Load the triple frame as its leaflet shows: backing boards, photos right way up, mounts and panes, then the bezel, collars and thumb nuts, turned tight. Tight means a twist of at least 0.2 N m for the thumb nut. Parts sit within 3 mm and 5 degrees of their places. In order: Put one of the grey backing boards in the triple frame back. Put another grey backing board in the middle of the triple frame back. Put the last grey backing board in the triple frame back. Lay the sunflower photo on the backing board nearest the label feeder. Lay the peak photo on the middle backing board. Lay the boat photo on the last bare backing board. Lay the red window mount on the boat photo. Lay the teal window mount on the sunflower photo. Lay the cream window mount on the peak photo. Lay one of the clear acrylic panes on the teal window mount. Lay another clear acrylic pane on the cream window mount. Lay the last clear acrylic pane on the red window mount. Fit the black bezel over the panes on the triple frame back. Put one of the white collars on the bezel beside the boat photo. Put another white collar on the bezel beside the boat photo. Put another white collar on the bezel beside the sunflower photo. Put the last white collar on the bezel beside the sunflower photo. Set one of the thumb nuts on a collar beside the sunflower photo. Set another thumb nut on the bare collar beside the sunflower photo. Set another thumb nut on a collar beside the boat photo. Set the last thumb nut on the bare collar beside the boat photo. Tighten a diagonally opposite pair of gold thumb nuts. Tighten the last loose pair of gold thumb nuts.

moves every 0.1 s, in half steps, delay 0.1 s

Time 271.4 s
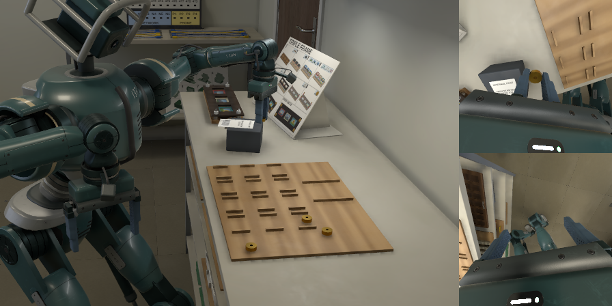C523 R442646483500600500416500446110e378601451 L529648662498600500453499412025e469612700

L474502609e422464503
L473500607e431468498
L469498607
L469496607
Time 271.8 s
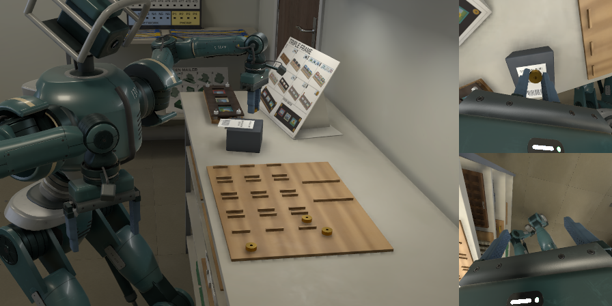C523 R442646483500600500416500446110e378601451 L523648685498600500453499412025e452604701

L472498608
L477498610
L480496611e493500499
L477496610e496504500
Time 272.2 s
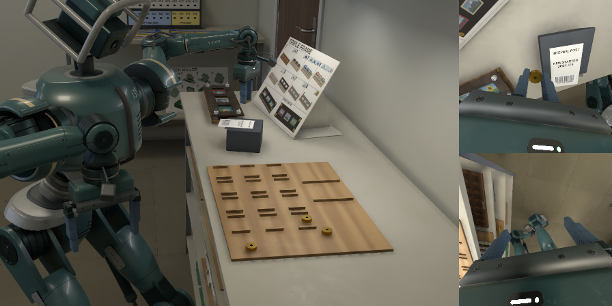C523 R442646483500600500416500446110e378601451 L518648708498600500453499412025e444603701

L473498607e500500500
L476504604e510500502
L483510595e522504504
L488524579
